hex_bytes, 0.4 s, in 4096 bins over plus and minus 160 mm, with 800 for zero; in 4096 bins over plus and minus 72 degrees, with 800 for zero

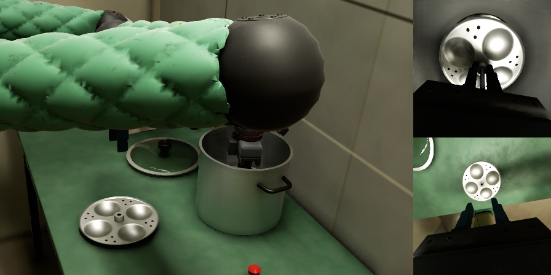R -150 484 892, 0 100 0, 48 0 -88, 42. L 132 620 982, -1 100 0, 10 0 -100, 20. Base. Camera 1485, 3 46 89, 100 -7 0

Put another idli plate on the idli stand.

8008008008008008009F0802803842800800800FFF800800800
